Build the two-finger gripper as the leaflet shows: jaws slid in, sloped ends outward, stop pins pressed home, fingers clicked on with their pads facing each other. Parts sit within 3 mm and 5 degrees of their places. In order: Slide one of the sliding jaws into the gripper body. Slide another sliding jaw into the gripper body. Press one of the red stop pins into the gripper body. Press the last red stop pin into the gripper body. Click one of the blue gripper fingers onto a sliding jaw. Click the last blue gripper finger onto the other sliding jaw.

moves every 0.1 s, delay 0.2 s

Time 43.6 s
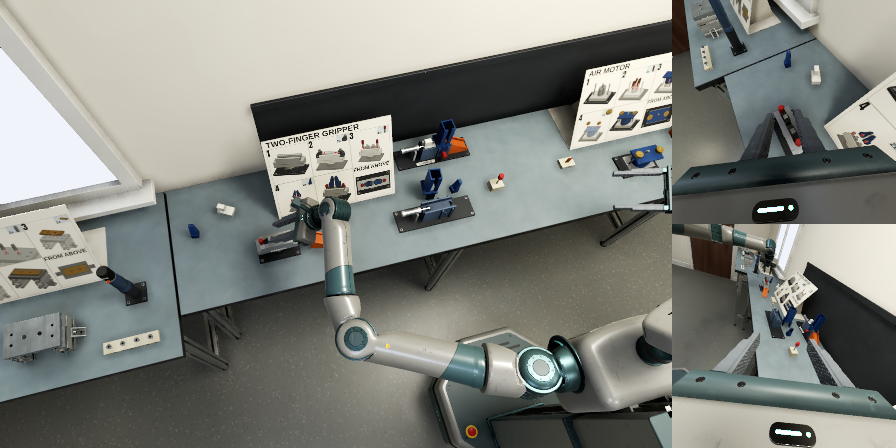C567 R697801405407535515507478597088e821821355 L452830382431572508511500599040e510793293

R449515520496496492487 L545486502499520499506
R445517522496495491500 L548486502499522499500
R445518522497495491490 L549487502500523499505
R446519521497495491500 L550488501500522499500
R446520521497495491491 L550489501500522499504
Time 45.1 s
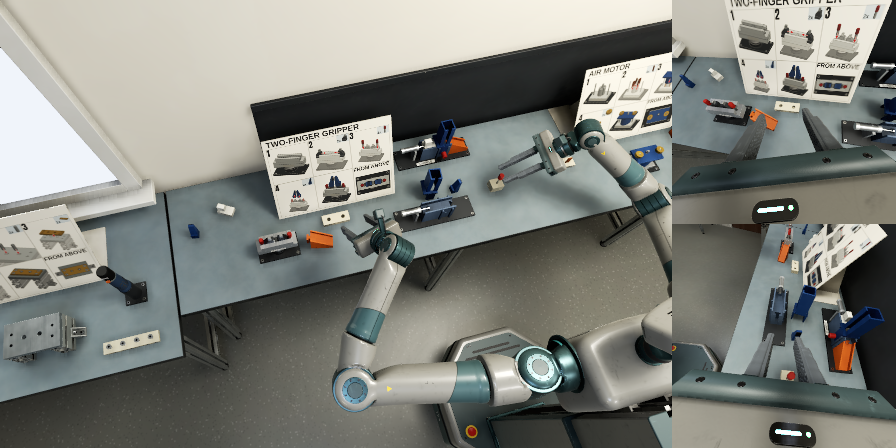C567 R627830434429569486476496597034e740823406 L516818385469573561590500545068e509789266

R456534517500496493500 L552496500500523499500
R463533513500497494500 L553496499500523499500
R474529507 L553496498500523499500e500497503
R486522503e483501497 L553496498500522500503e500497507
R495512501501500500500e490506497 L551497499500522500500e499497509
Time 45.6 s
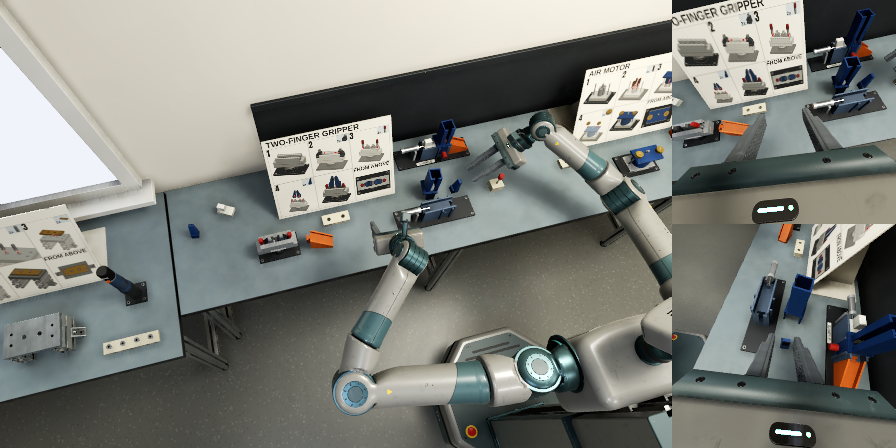C567 R608845441438576480469501595034e716818407 L539817385492574567599500511068e509788265

L546498499500520500500
L535498498499516499500
L524499498499510499500
R501499499
L506499499500502500500
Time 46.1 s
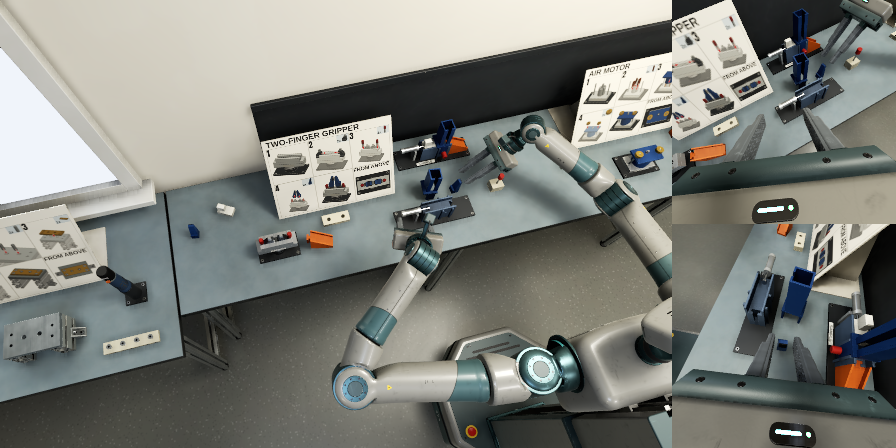C567 R606848441439576480469500595034e714820406 L557816384511574566599500484071e509788269

hold
hold
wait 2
R502498499
R503498498
hold
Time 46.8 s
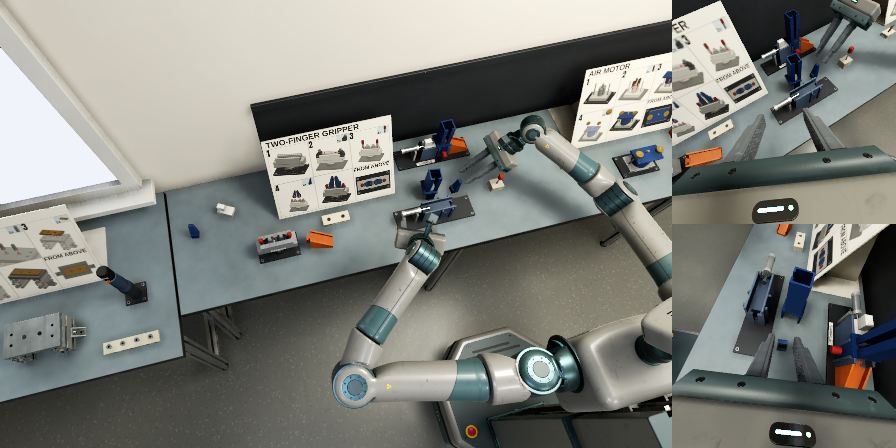C567 R606848441438576480469500595034e714820406 L558816384512574566598500482071e508788269

hold
hold
R497509499
R494519498500501500500
R492528497
R492529496
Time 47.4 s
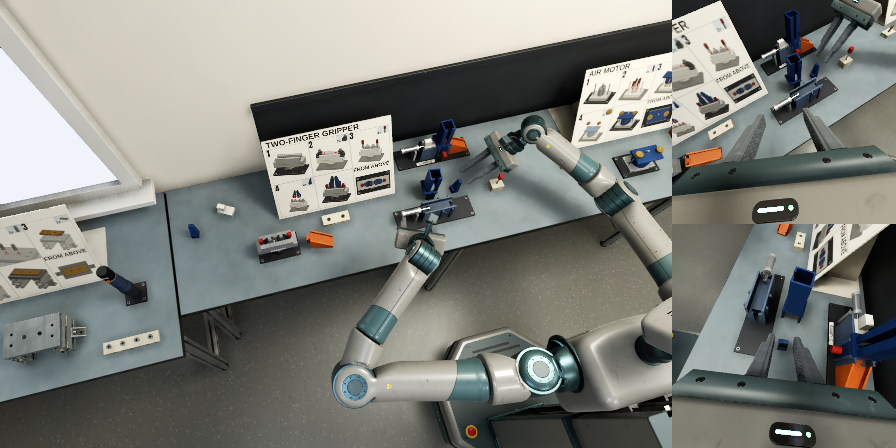C567 R606850441438576480469500595034e714821406 L558816384512574566598500482071e508788269

R492528497
R492525496
R493521497
R495516497
R498510498
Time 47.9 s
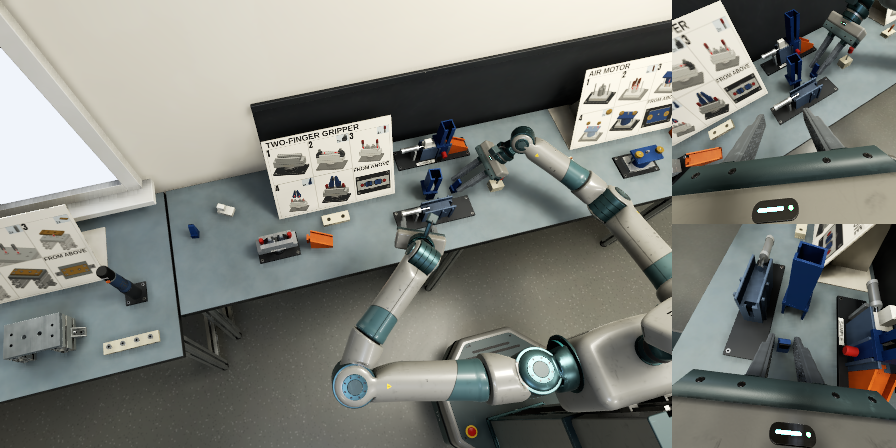C567 R602862440438576481470500595034e711827403 L558816384512574566598500482071e509788269

hold
hold
hold
R501499499500500500466
hold
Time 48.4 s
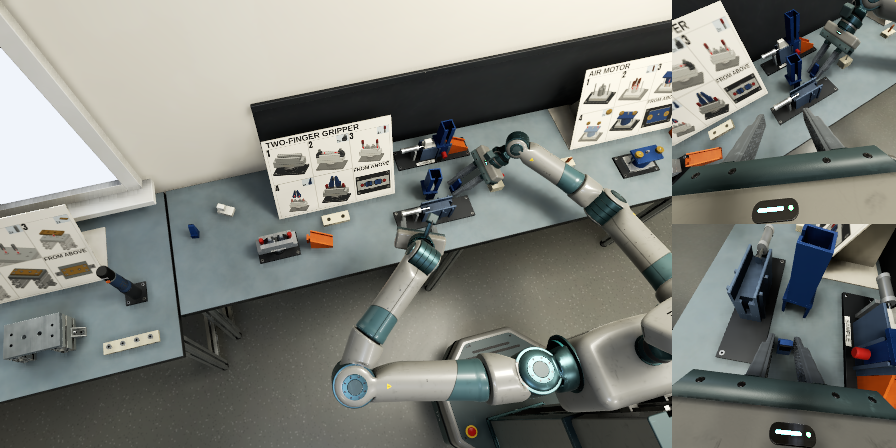C567 R601866439438576481470500595034e710828402 L558816384512574566598500482071e508788269

hold
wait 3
R501488500
R501477499
R502461498
R504452496
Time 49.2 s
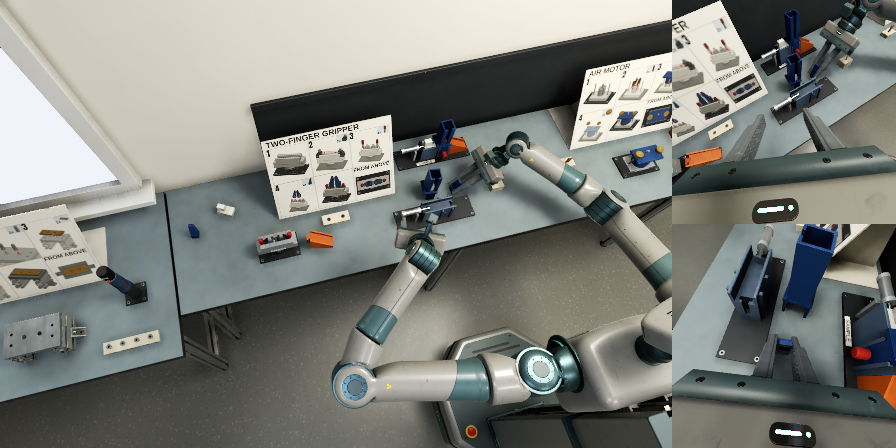C567 R600864439438576481470500595023e710827403 L558816384512574566598500482071e508788269

R508445493 L502498499
R510443490
R513443487e508479507
R514443485
R515447484
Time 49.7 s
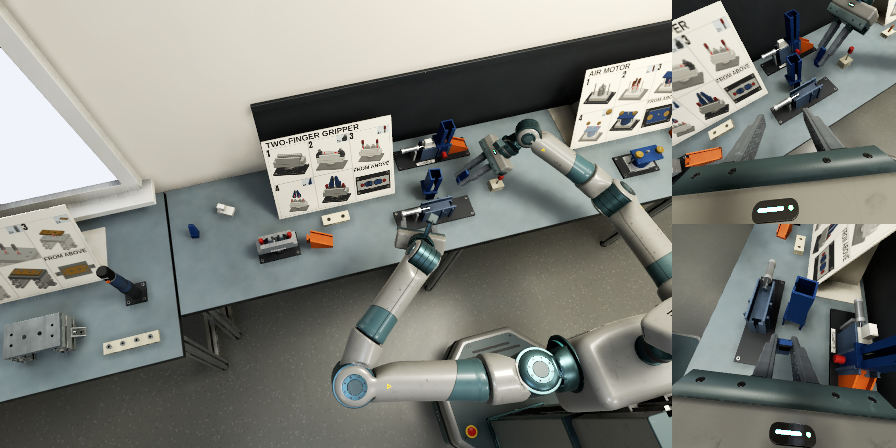C567 R603843437438576481470500596023e714816407 L558816384512574566598500482071e508788269

R514451485
R512461487
R509471490
R505483494
hold
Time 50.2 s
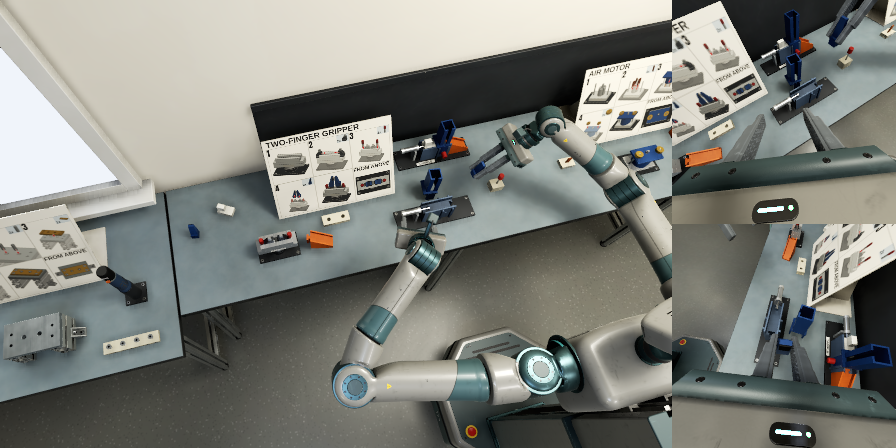C567 R608821431438576481470500595023e718808409 L558816384512574566598500482071e509788269

hold
hold
hold
B501501501
B502506502
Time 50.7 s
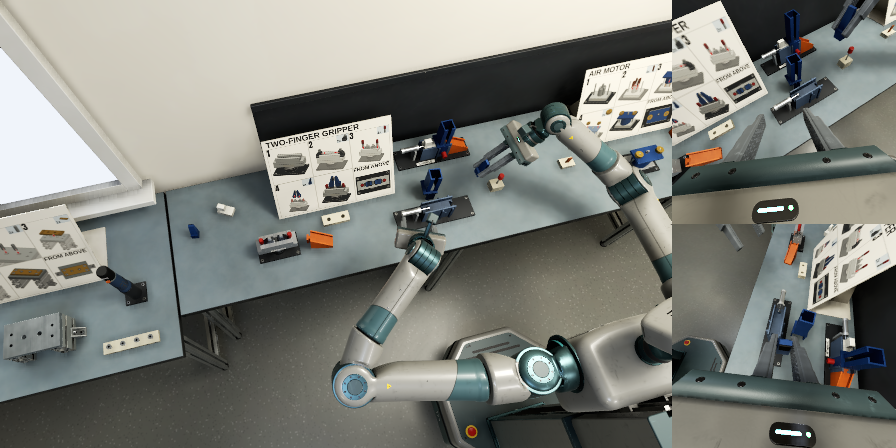C567 R609819430438576481470500595023e718807410 L558816384512574566598500482071e508788269

B504512504
B506519507
R499499499 B508526510
B510532512
B512537514
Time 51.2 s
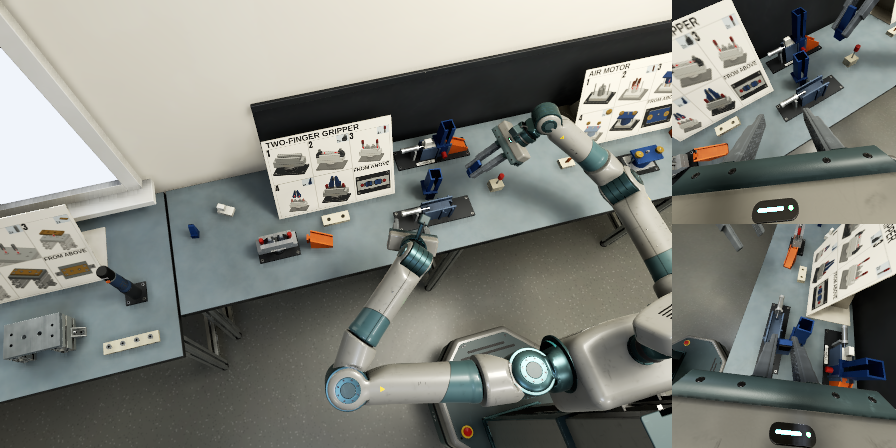C567 R598819429439576479468500595023e707807411 L548816382510574566599500484071e501788266

B514542516
R501499499 B515548518
B517553520
B518557522
B519560523
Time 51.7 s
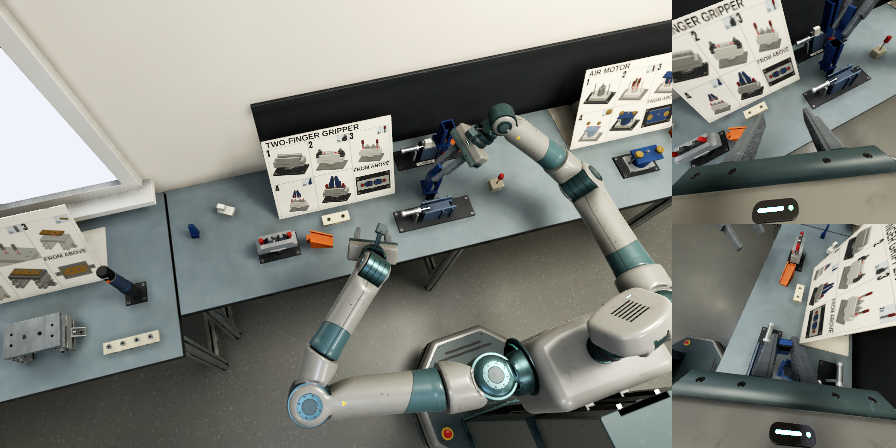C567 R564819425440576476462500593023e673807413 L516816375506574567600500490071e476788256

B519563524
B520566525
B521568526
B522570526
B522571527
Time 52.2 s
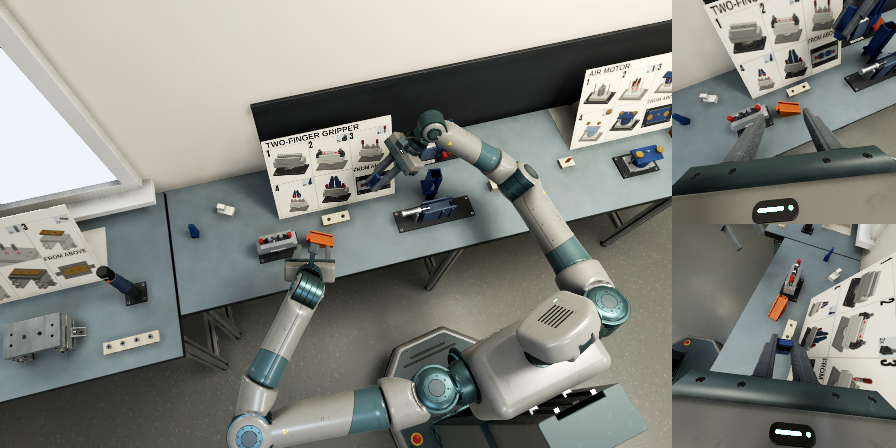C567 R514819414443576470454500589023e625807413 L472816360500574567600500499071e443788238

B522571527
B521569527
B521568526
B521567525
B520565524
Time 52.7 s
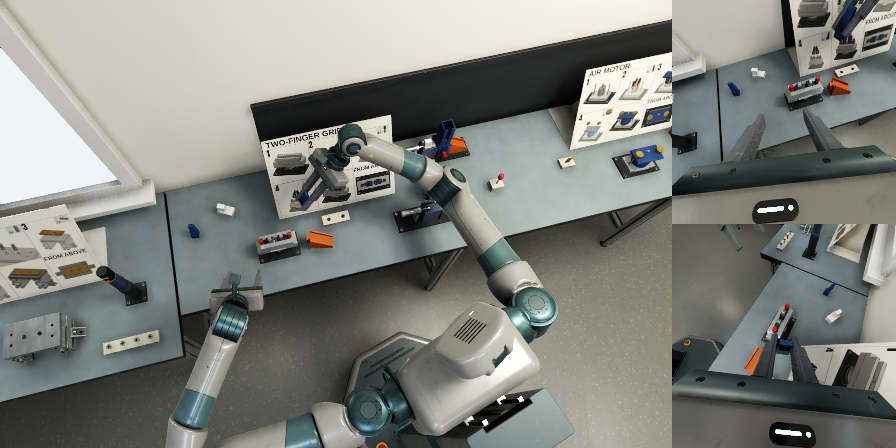C567 R461819398446576465445500584023e572807408 L424816340494574567600500509071e408788216

B519562524
B518558522
B517554520
B516549519
B514544517
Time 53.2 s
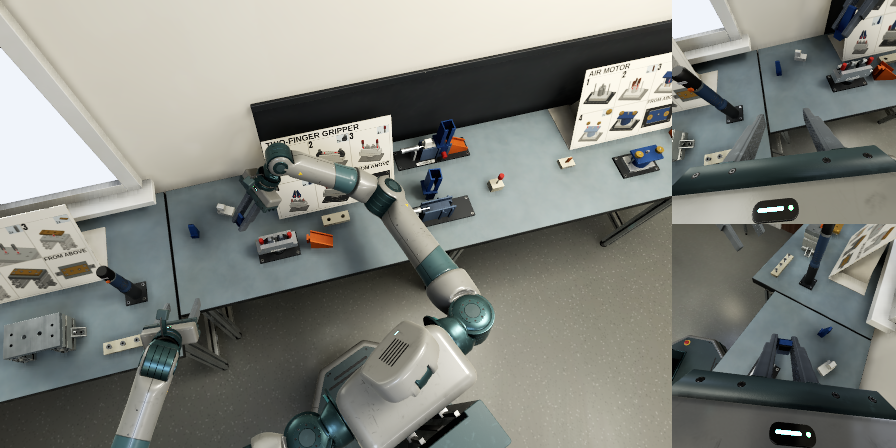C567 R417819380449577460438500579023e527807399 L385816319488574566598500518071e380788194

B513539515
B511533513
B509527511
B507521508
B505515505
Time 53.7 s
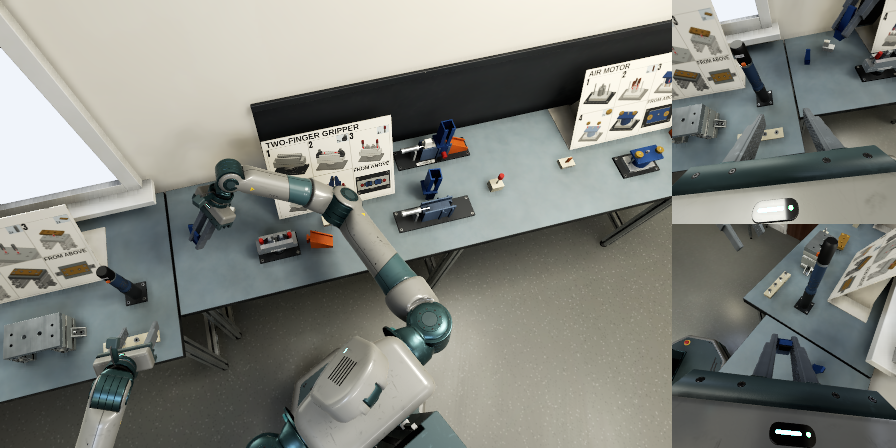C567 R391819367452577458434500575023e499807392 L362816304485574565597500523071e364788179

B502508503
hold
hold
hold
hold
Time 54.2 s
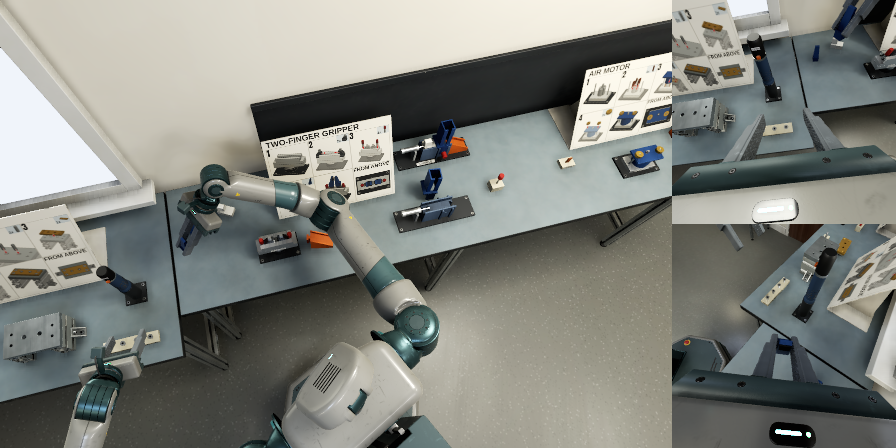C567 R386819364452576457433500575023e494807390 L358816301484574565597500524071e360788176

hold
hold
hold
hold
hold
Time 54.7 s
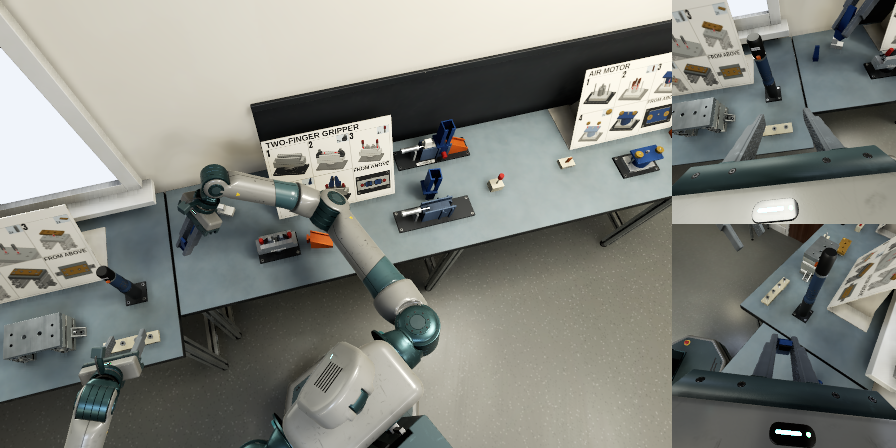C567 R386819364452576457433500575023e493807390 L358816301484574565597500524071e360788176

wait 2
Re503492503
Re506482507
Re511475510
Re511472510
Re511470509
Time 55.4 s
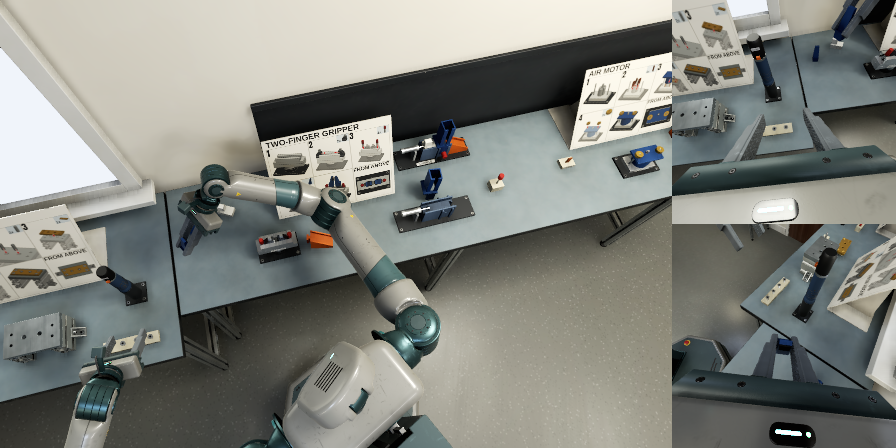C567 R386819364452576457433500575023e496802392 L358816301484574565597500524071e360787176

Re510472507
Re508471506
Re506476503
hold
hold
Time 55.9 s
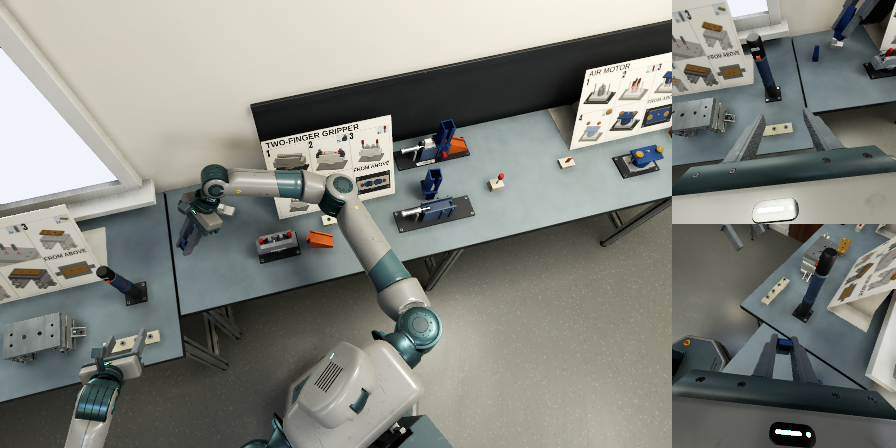C567 R386819364452576457433500575023e501789396 L358816301484574565597500524071e360788176

hold
R512499503500503500500
R524500507500506500500
R540501512500510500500
R550503516500512500500
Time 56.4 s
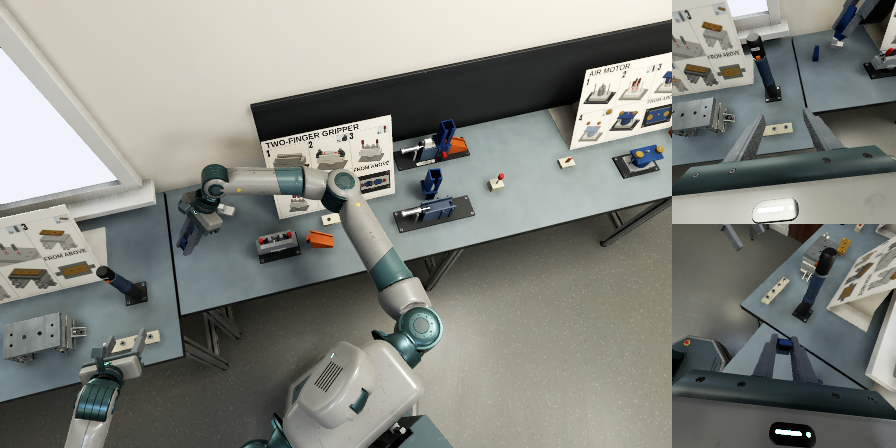C567 R387819364451577458435500576023e505788398 L358816301484574565597500524071e360787176

R556504518499513500500
R558506518499514500500
R559508518499514500500
R559510518500514500500
R559513518500514499500
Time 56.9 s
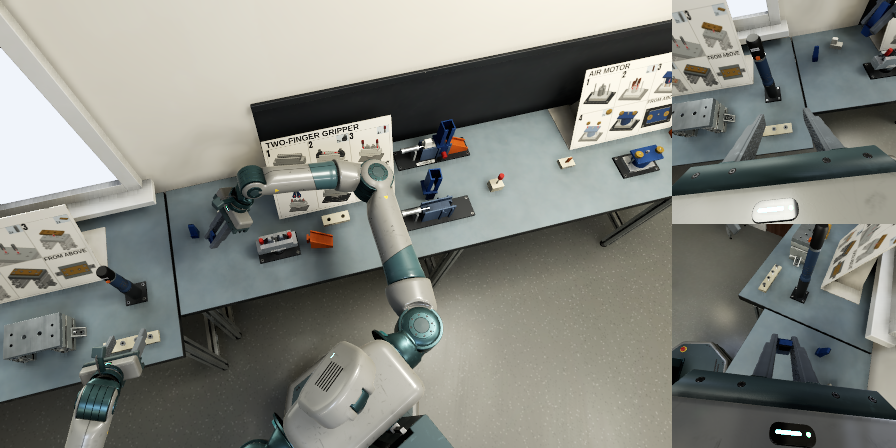C567 R410821372443576469452500588023e533790406 L358816301484574565597500524071e360787176

R557517518500514499500e562504501
R552523516499512499500e558507498
R546528514499509500500
R533528509499506500500
R521525506
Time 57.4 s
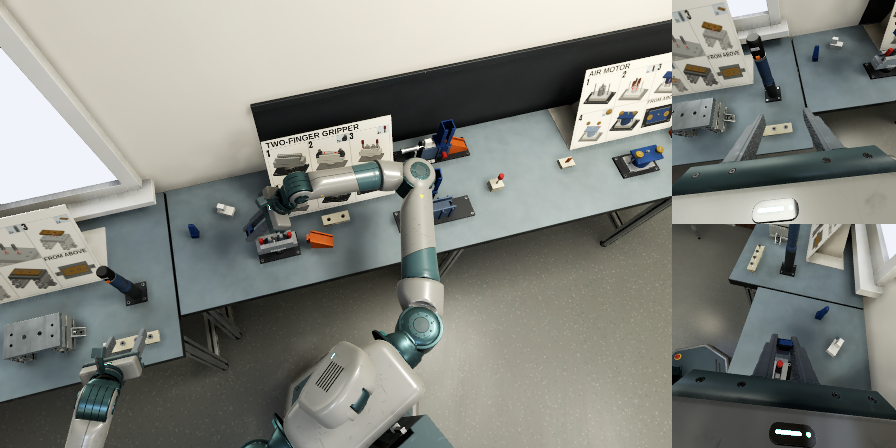C567 R434829380438576481471500596023e561793407 L358816301484574565597500524071e360787176

R510515502
hold
hold
hold
R502504500501500500500
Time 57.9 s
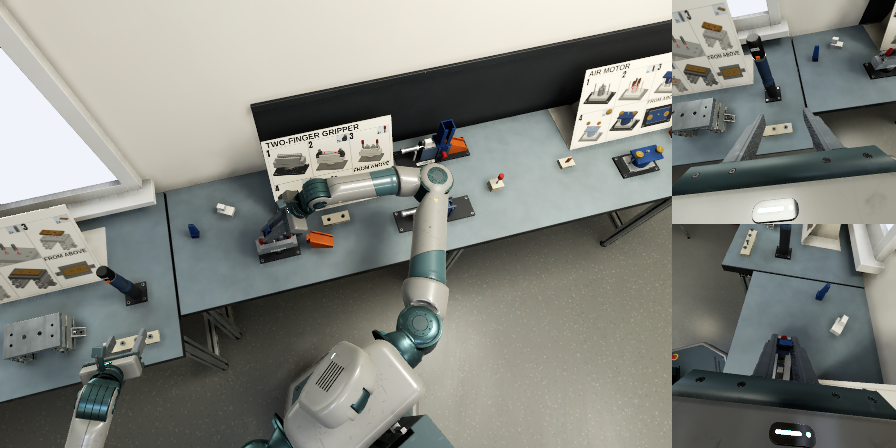C567 R442837382437576483475501597023e568796405 L358816301484574565597500524071e360787176

R502509500
R502512500
R501511500
R501511500
R501511499
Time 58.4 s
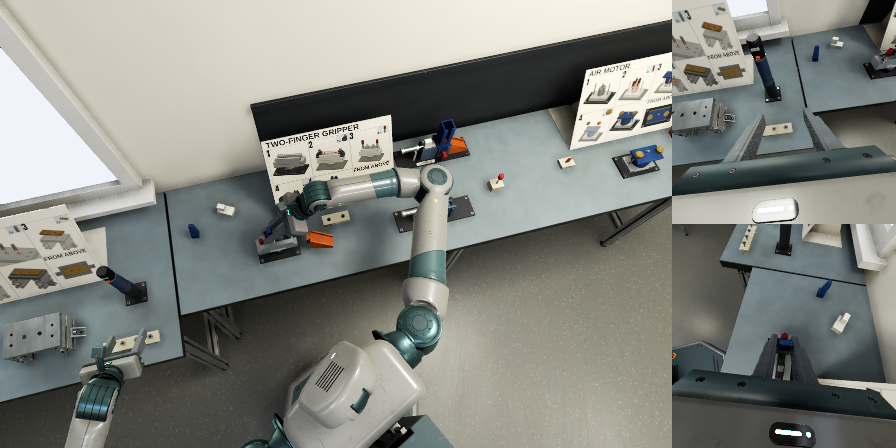C567 R442841382437576484475499597023e568798405 L358816301484574565597500524071e360787176

R501511499
R502512499
R502513499
hold
R501507499
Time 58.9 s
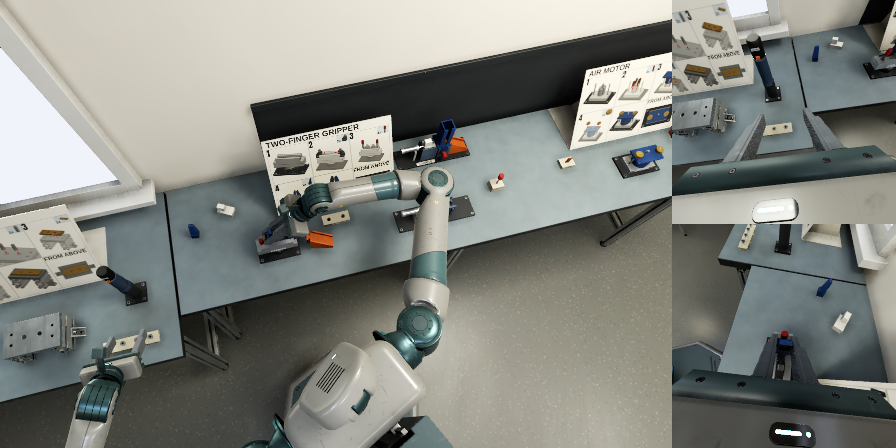C567 R442843382436575485475499597023e569800405 L358816301484574565597500524071e360787176

R501502498
R501499498
R501496498
hold
hold
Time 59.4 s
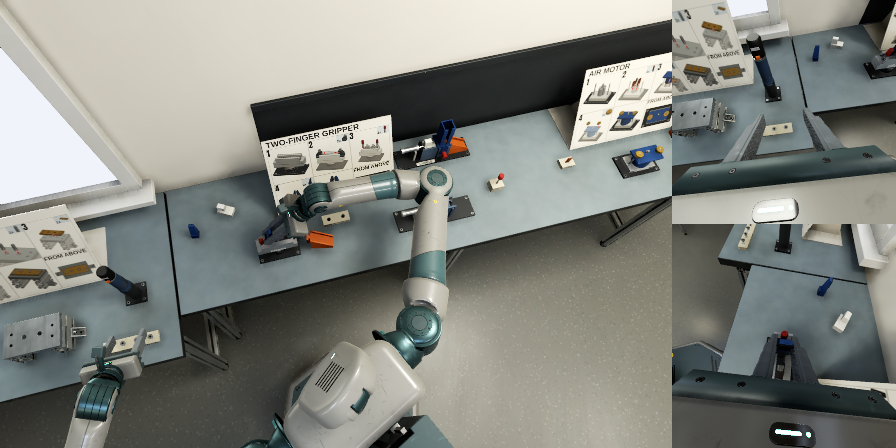C567 R442843382437576484475499597023e568799405 L358816301484574565597500524071e360788176

R501496498
hold
R501496499499500500500
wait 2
R501499499500500500500
hold
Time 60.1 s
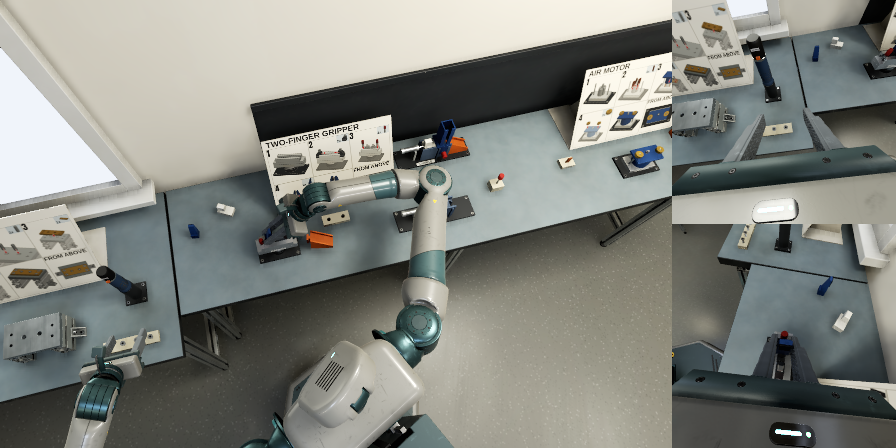C567 R442843382438577484475500597023e568799405 L358816301484574565597500524071e360787176

hold
hold
R501499499500500500500
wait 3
R501499500500500500519
hold
hold
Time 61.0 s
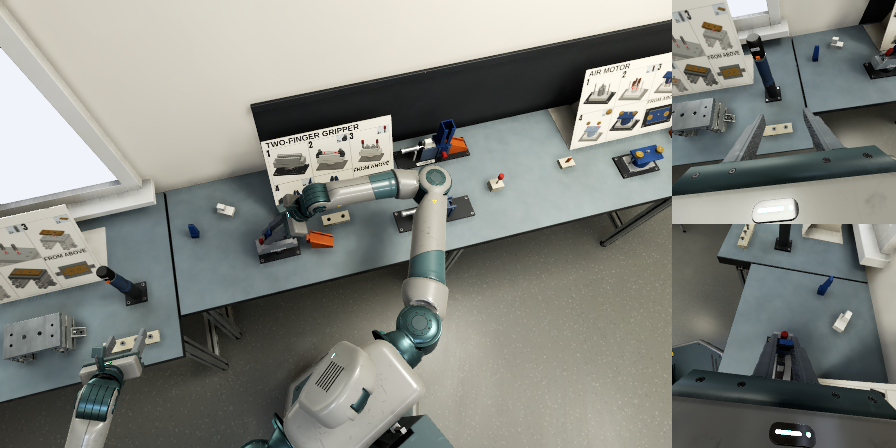C567 R442843382438577485475499597028e567799405 L358816301484574565597500524071e360787176

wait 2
R503492499499500501500
R507479500
R508463502499502500500
R507451503500505500500
R498452504500511500500
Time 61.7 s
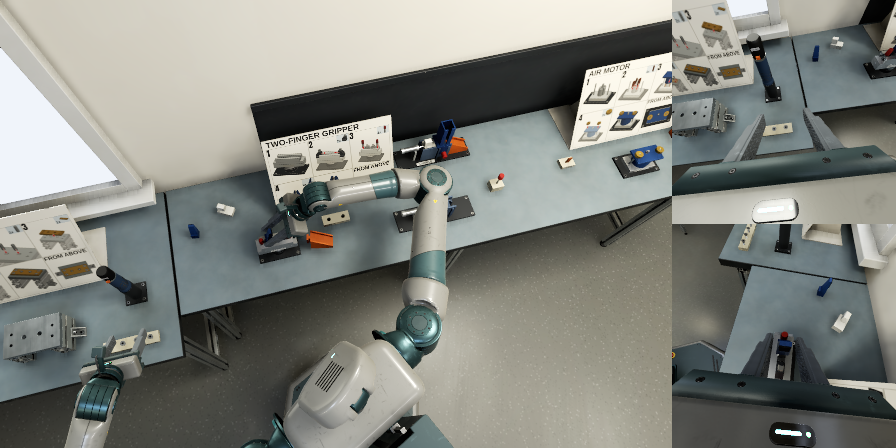C567 R443838383437576484475500597042e569796405 L358816301484574565597500524071e360787176

R487461505500516500503
R477474504500520500500
R472484504500522500500e463481504
R470491503500522500500e458485503
R470495503501522500500
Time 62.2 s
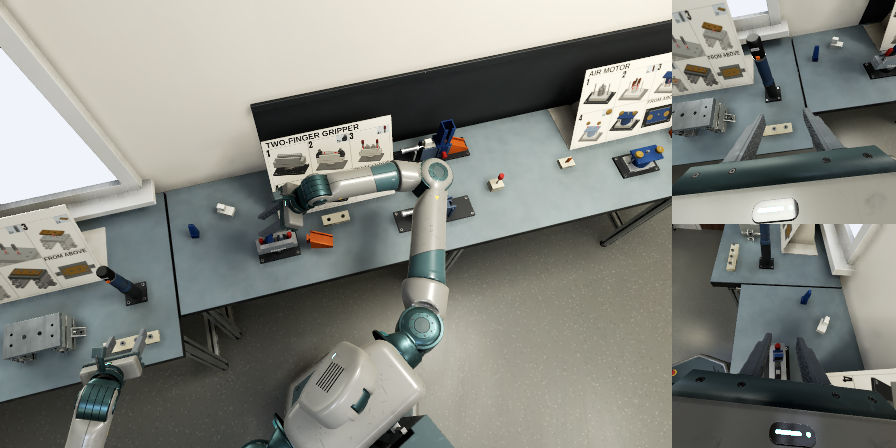C567 R438821385436576498497500600045e560787407 L358816301484574565597500524071e360787176

R470497503501522500500
R469500503501523500500
R469501503500523501500
R469503503500523501500
R470504503501522501500
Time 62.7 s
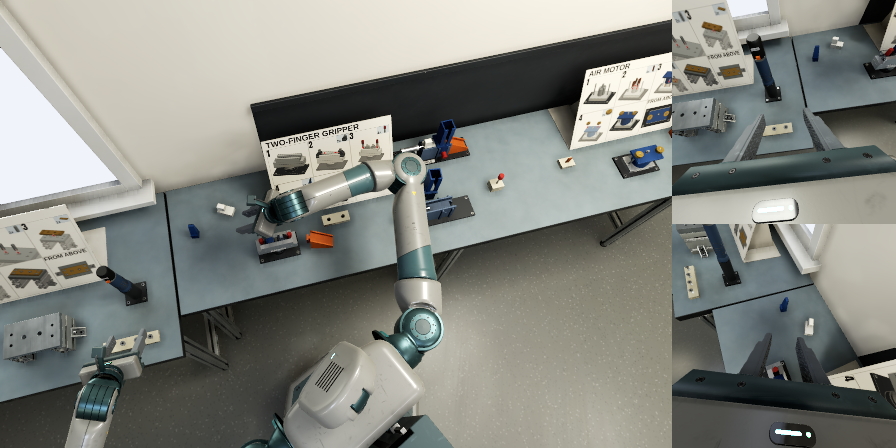C567 R424820386439577520531500595045e539783407 L358816301484574565597500524071e360788176

R470505503501522500503
R471507502501522500500
R471509502501522500500e445498483
R471510501501522501500e447499481
R472511502501522501500
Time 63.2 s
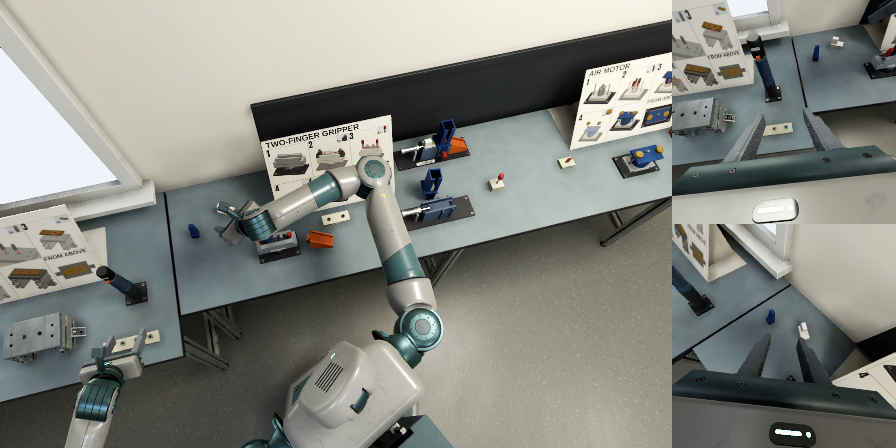C567 R410823388450577540561500579048e515782401 L358816301484574565597500524071e360787176

R472513502500522501500
R472515501500522500500
R472516501500522500500
R472517501501522500500
R472518502501522500500
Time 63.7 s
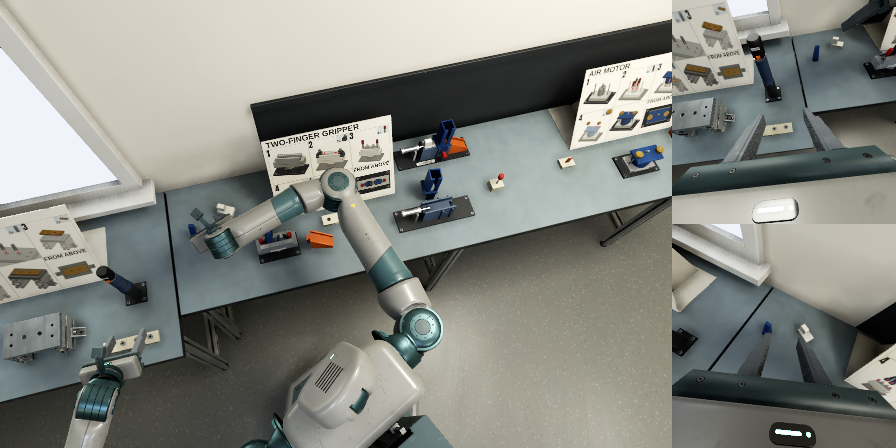C567 R396829389466577554585500553048e491784390 L358816301484574565597500524071e360787176

R472521501501522500500
R473524503501522501500
R474528504501521501500
R479529506501516501500
R487527506500510501500
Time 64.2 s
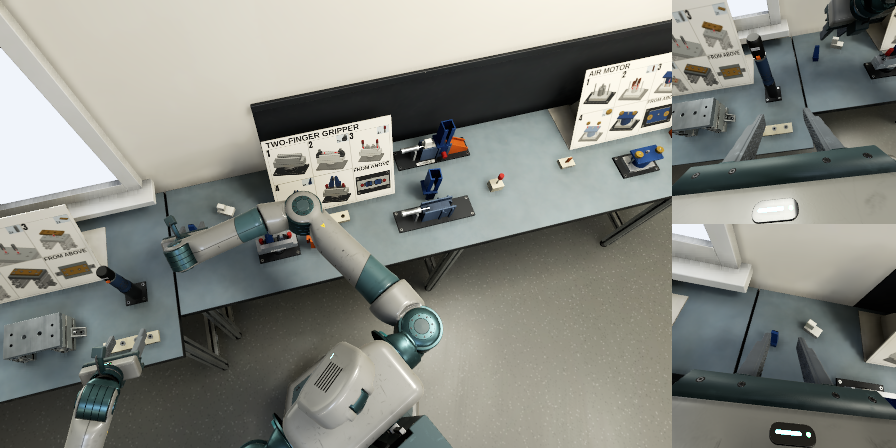C567 R383839390487576563598499521048e470790373 L358816301484574565597500524071e360787176

R495519506500505501500
R500510504
hold
hold
hold
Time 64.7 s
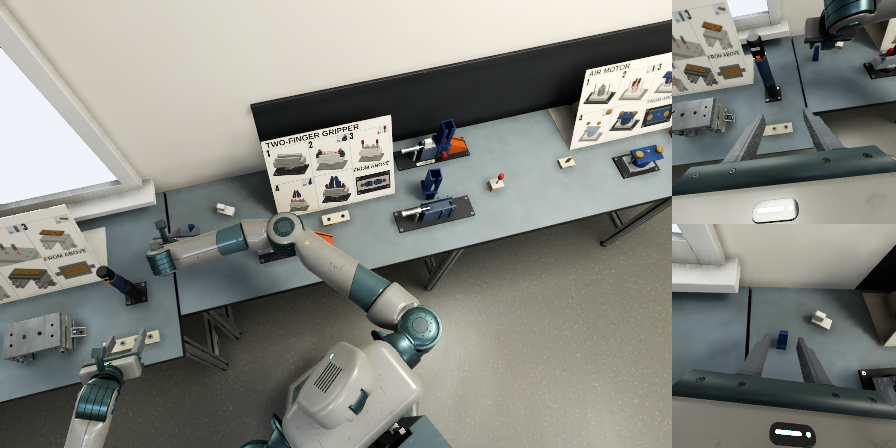C567 R378848392496576564600500507048e465794366 L358816301484574565597500524071e360787176

R500509504
R500519508
R501527511
R501529511
R501528510
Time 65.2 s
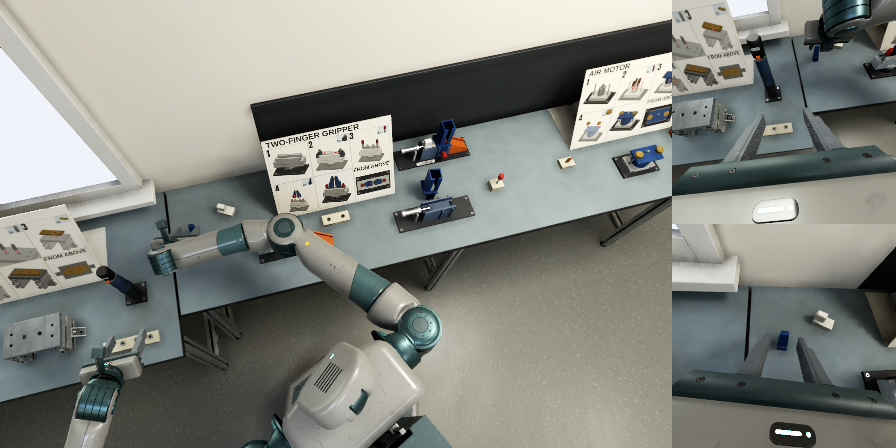C567 R377853394495576564600500508048e465797366 L358816301484574565597500524071e360787176

R501525509
R501520508
R501516506
R501510503
hold
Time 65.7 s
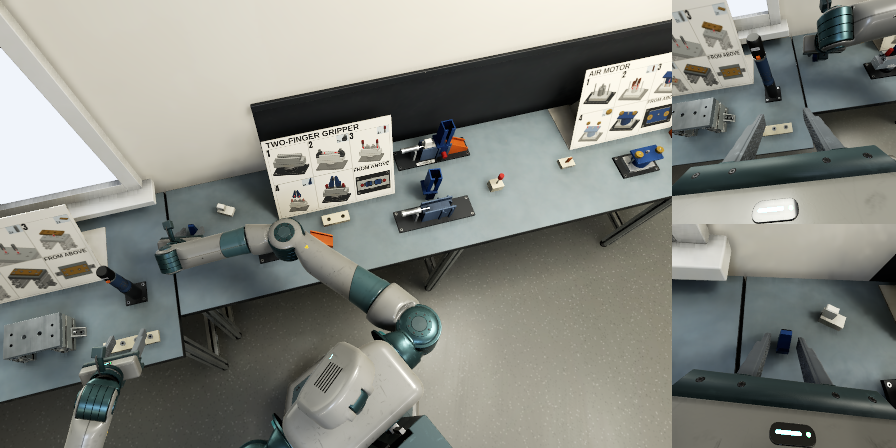C567 R377864398495576565600500508048e465804365 L358816301484574565597500524071e360787176

hold
hold
R502499500500500500460
R502499500500500500460
R502499500500500500460
R501498499500500501476
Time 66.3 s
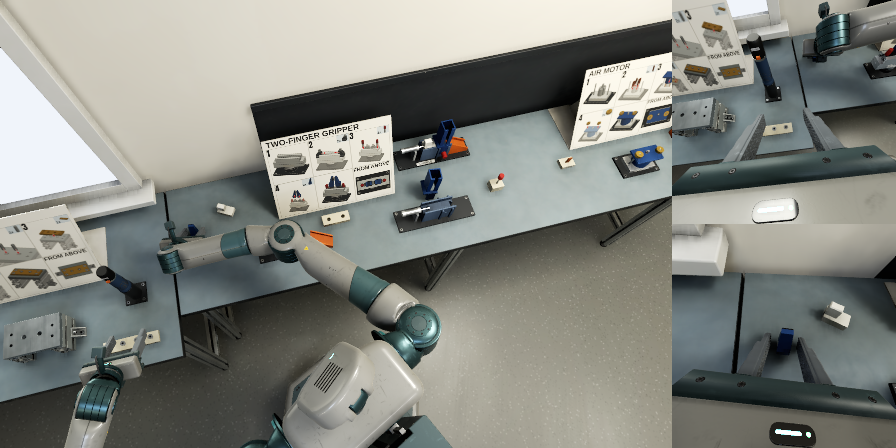C567 R377866399495576565600500508023e465804365 L358816301484574565597500524071e360787176

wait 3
R502499500
hold
hold
R502486500
R503473500500499500500
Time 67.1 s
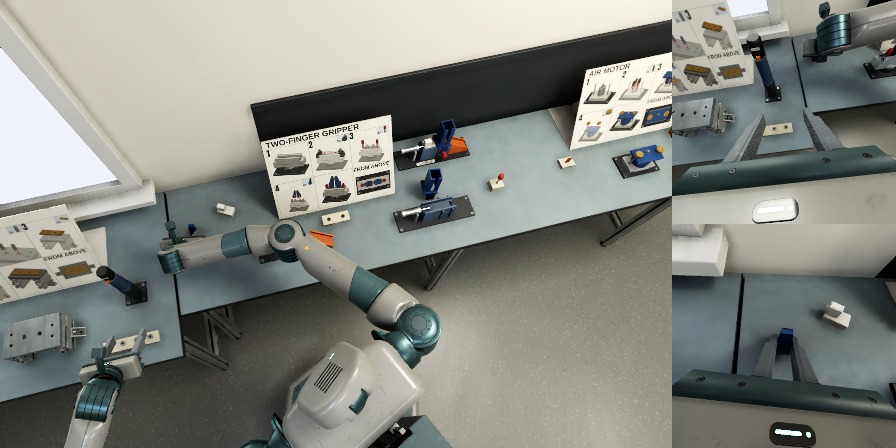C567 R377866399495576565600500508023e465804365 L358816301484574565597500524071e360787176

R508456499500495500500
R516448498500490500500
R525444498500484500500
R531445497500480499500
R533449496500478499500
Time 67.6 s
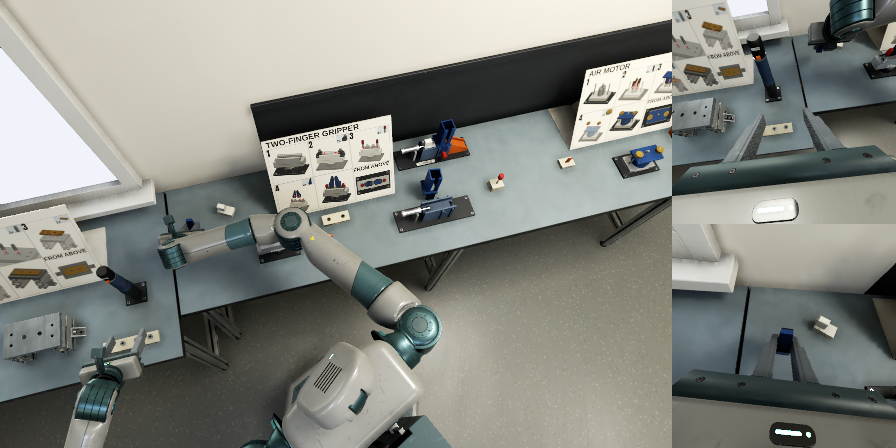C567 R381849398487576564598501519023e473794375 L358816301484574565597500524071e360787176

R533453495500478499500
R533457494499478499500
R533459494499477499500
R534463494499477499500
R534466494500477500500
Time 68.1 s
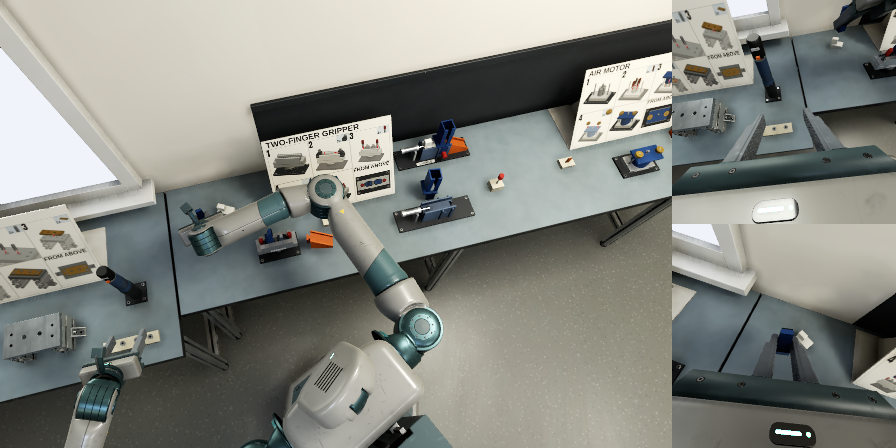C567 R395828396467576556586500551023e495783393 L358816301484574565597500524071e360787176

R534471494500477500500
R534475494500477500500
R534480493499477500500
R535484493499477500500e554497514
R535489493499477500500
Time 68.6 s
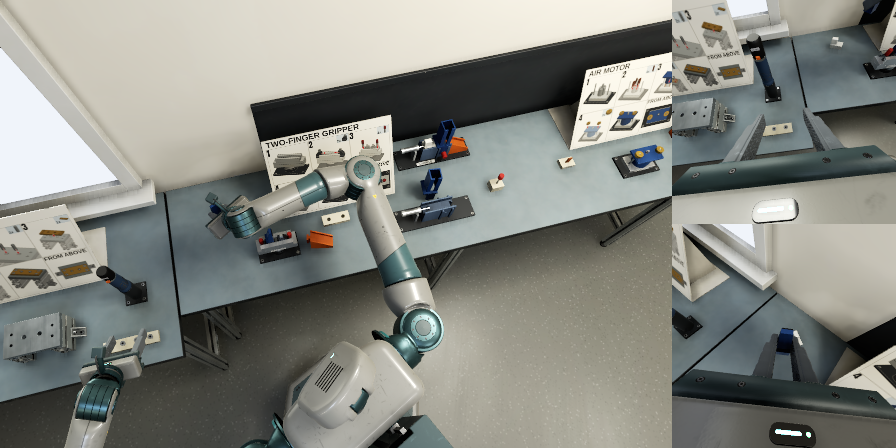C567 R410816393449576541563500578023e519778402 L358816301484574565597500524071e360787176

R535492493500477500500
R535497493500477500500
R535502492500477499500
R536507492499477499500
R536510492499477500500
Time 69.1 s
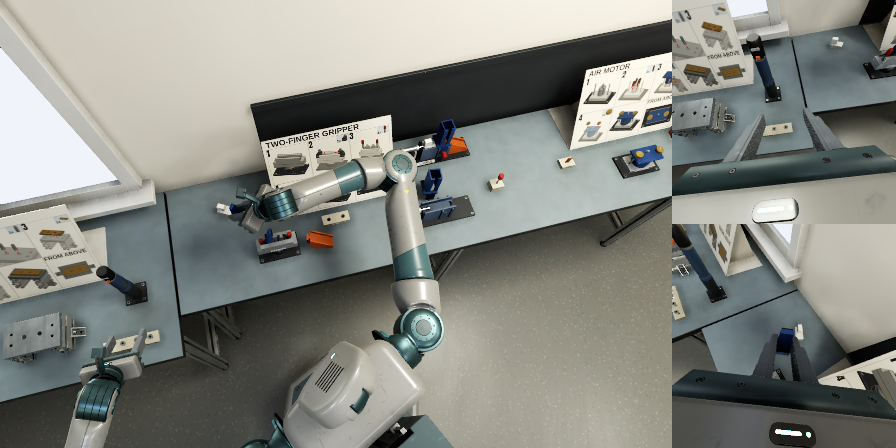C567 R425813390438576521532499595023e544780407 L358816301484574565597500524071e360787176

R536512493499477500500
R537515493499477500500
R537518492500477500500
R536522492500478500500
R532531493500481500500e533517493
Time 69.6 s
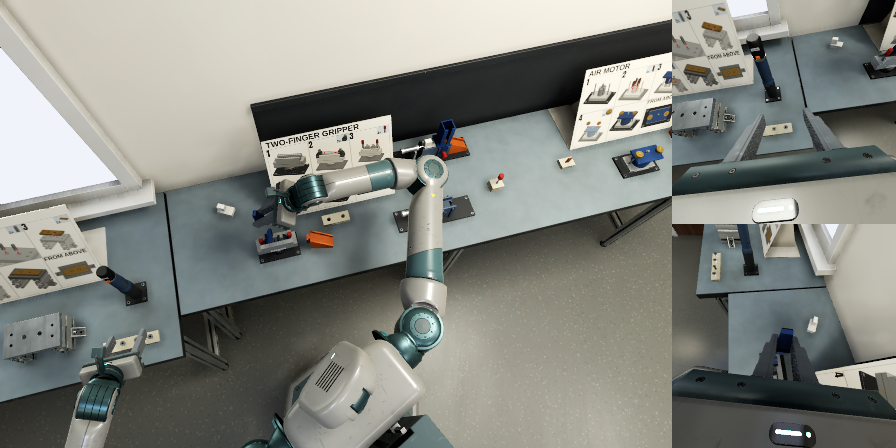C567 R441819387435576498496500600023e565787406 L358816301484574565597500524071e360787176

R526539495499485500500
R516540497500490500500
R508533498
R502519499
hold
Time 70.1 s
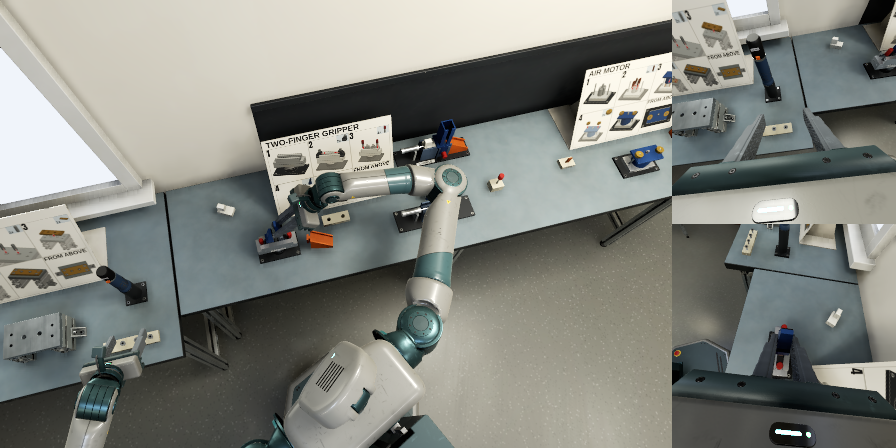C567 R451835385437576484475500597023e577796403 L358816301484574565597500524071e360787175

R501501499
hold
hold
R501504500
R501509500
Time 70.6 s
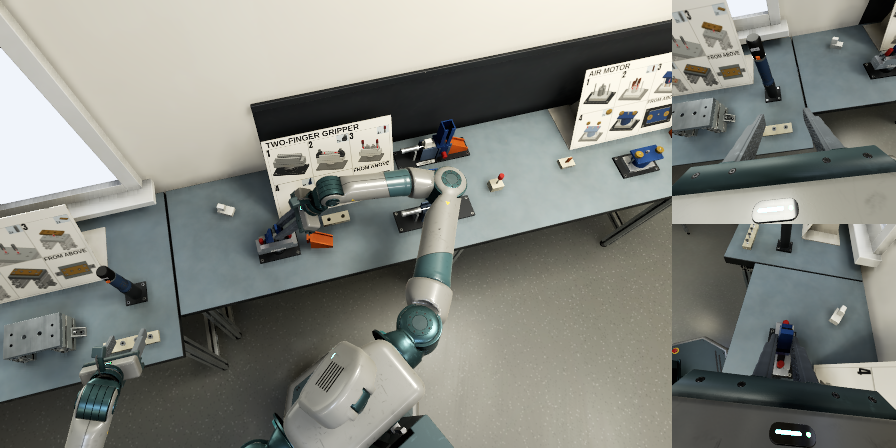C567 R451837385437576484475499597023e577797403 L358816301484574565597500524071e360787176

R501512500
R501511500
R501511500
R501511500
R501511500
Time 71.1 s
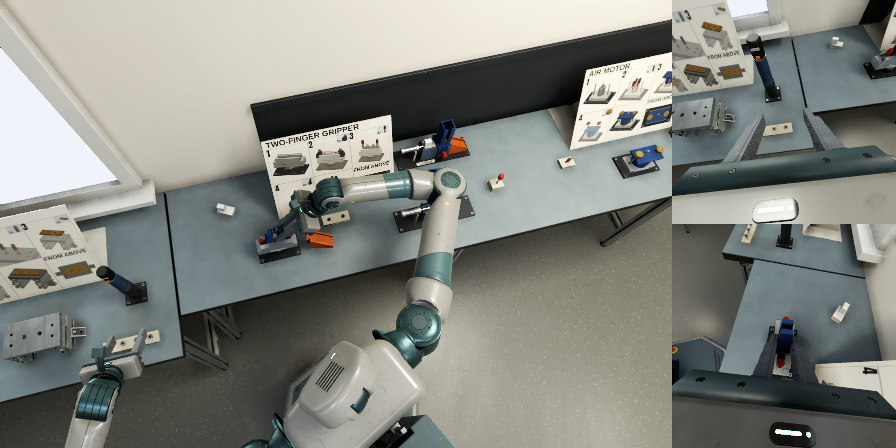C567 R451842385438576484475500597023e577799403 L358816301484574565597500524071e360787176

R502511500
R502512500
R501510500
R501506500
R501501499
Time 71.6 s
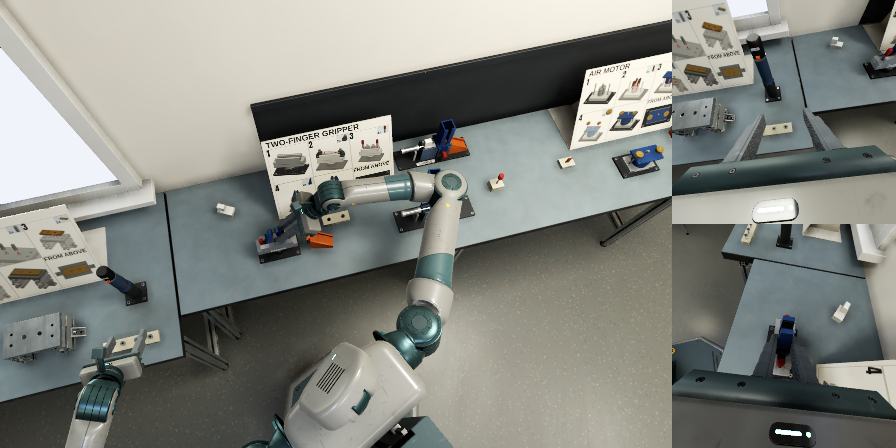C567 R451843385436575484475499597023e578800403 L358816301484574565597500524071e360787176

R501497499
R501495499
hold
R501494499
hold
